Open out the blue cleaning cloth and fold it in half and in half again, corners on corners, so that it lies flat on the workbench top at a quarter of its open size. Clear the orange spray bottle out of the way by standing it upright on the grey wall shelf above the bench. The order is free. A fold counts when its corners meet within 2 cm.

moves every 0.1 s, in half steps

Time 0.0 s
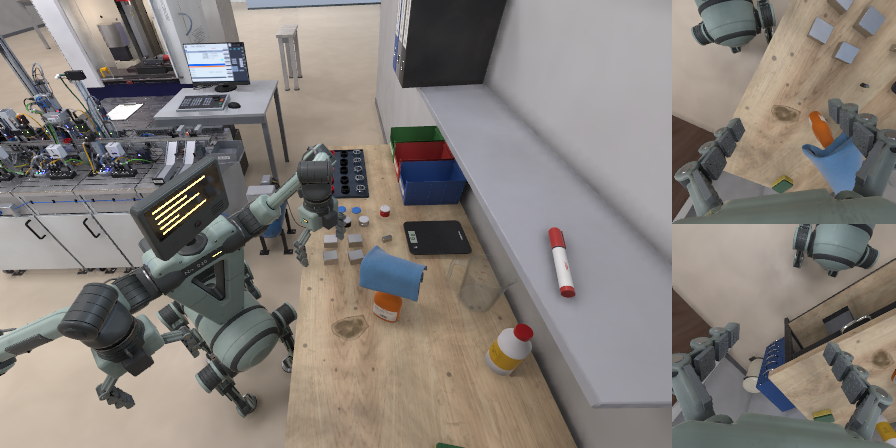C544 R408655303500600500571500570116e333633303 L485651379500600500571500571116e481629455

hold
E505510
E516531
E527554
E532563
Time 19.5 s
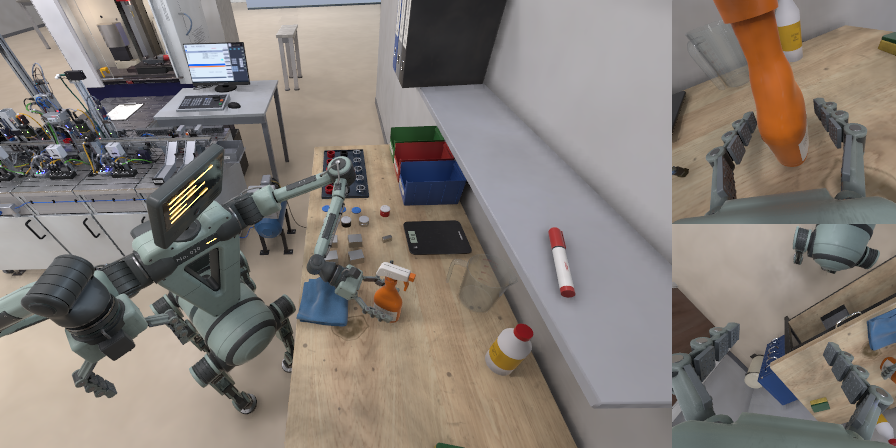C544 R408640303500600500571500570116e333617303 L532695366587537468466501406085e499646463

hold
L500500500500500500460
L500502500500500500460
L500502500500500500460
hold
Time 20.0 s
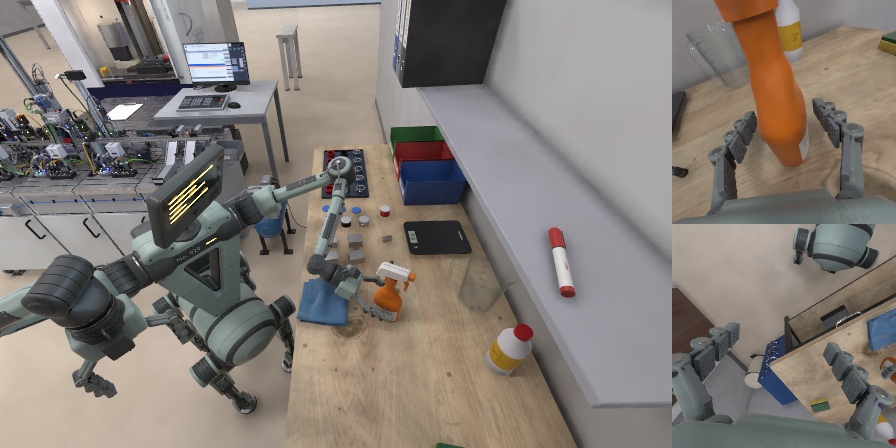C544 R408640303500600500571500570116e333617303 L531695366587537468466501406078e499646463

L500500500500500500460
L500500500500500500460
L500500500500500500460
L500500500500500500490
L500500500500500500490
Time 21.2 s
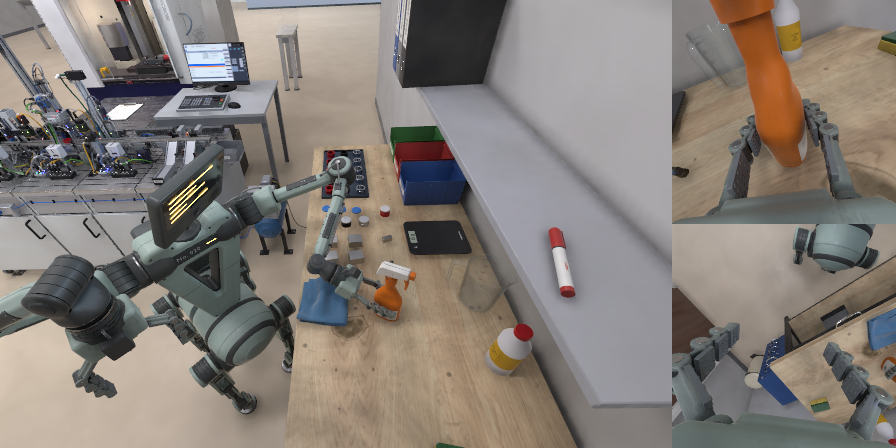C544 R409640303500600500571500570116e333617303 L532694366587538468466501406050e498646464

L499414509e485472526
L499402522499498498500e481468538
L499398536499496498500e480478547
L499400549500496500500e478488554
L501402552500496500500e478492556
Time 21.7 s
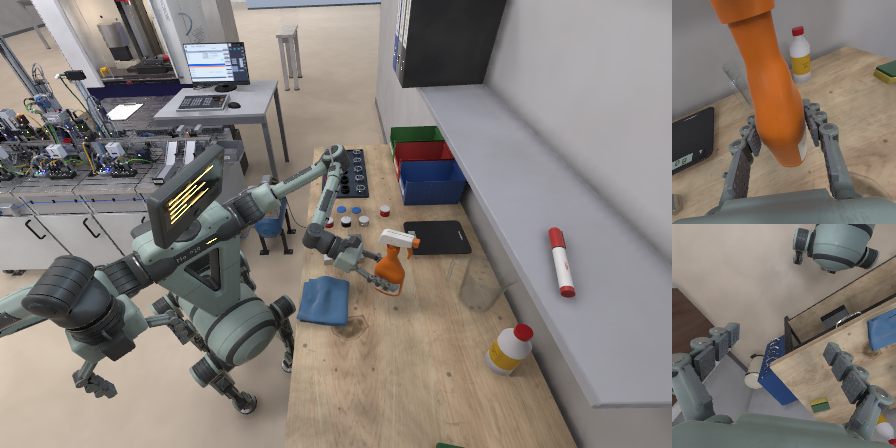C544 R409640303500600500571500570116e333617303 L531669373587538470467501406050e493640475

L501402552499494498500e480492547
L502402550499494498500e481492538
L502400550499494498500e482492533
L504400551e482492529
L508400550499496498500e485492524
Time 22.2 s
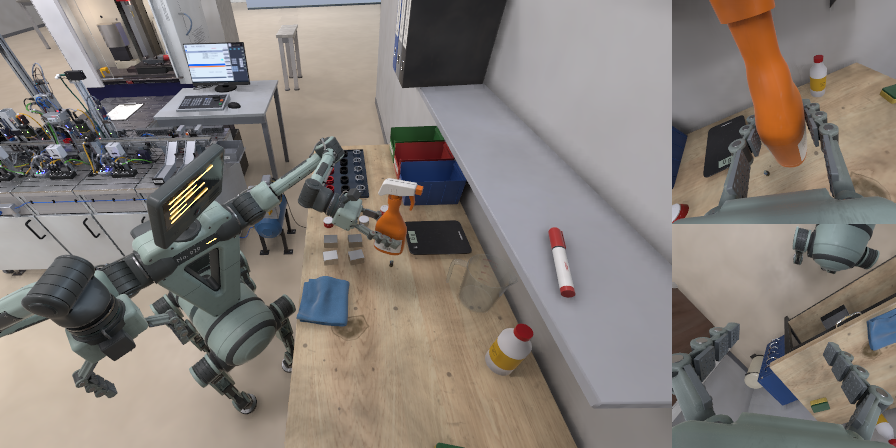C544 R408640303500600500571500570116e333617303 L532642388589538473471500404050e488638486

L511400547499496498500
L515402546500496500500e493494504
L519402544500494500500
L522400541
L522398541499496496500
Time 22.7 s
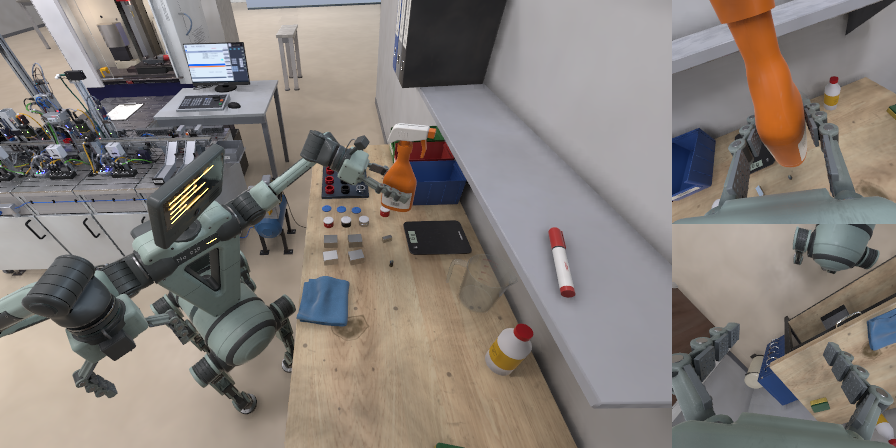C544 R409640303500600500571500570116e333617303 L536617399589539476474500403050e485635488

L522400541499496496500e496478487
L523400543499496498500
L524402541499496498500
L522400541
L520406540499496498500
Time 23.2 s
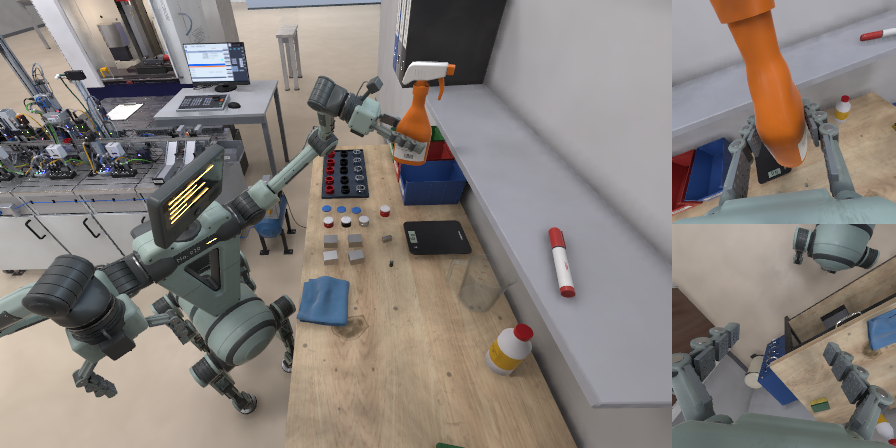C544 R409640303500600500571500570116e333617303 L543590411590539479477500403050e483626483

L515422533
L511444522
L505470509501498496500
L501490502
hold
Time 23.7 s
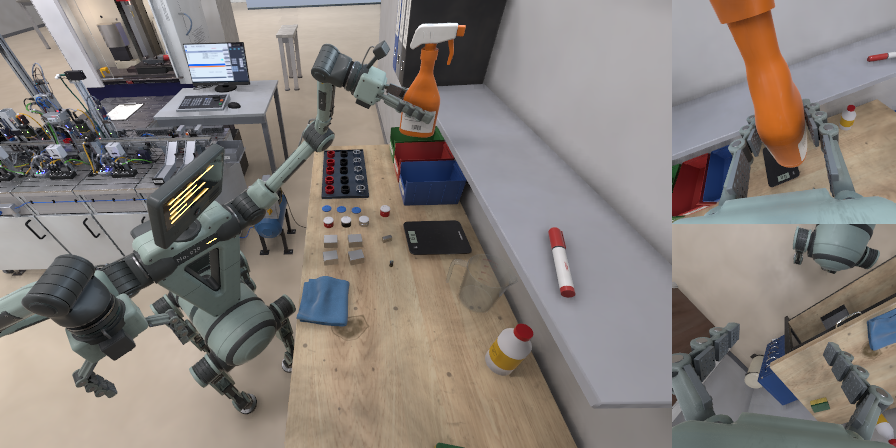C544 R408640303500600500571500570116e333617303 L547575417591538481479501402050e480620479

hold
L523500501
L554502503500498500500
L583506504498496501500
L599506505e509498476
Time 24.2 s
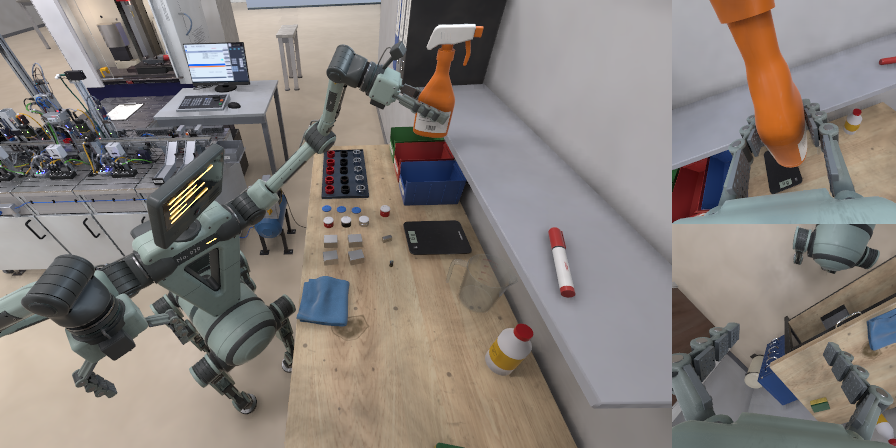C544 R409640303500600500571500570116e333617303 L558576418591538482480500402050e482620476

L602506504499496498500
L603504506
L602504504501496496500
L592508505
L559518501499496496500
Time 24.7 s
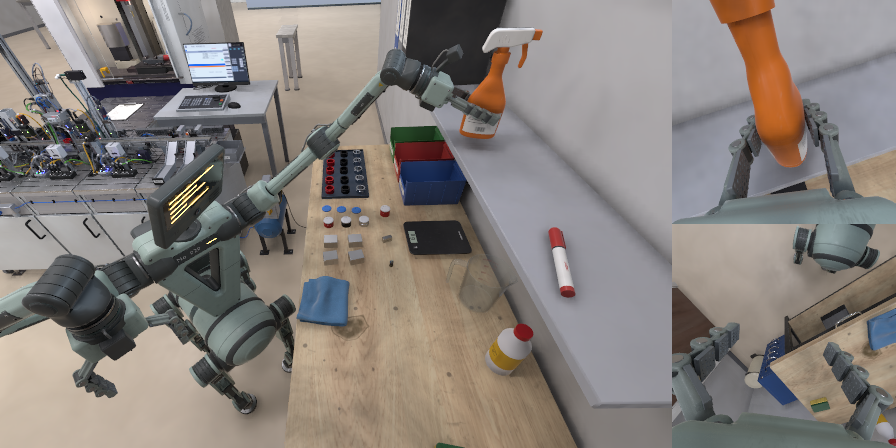C544 R409640303500600500571500570116e333617303 L585579419591538484483500401050e485619463

L525524500
L506524500
L499522503
L497512499501502502500
L497502499
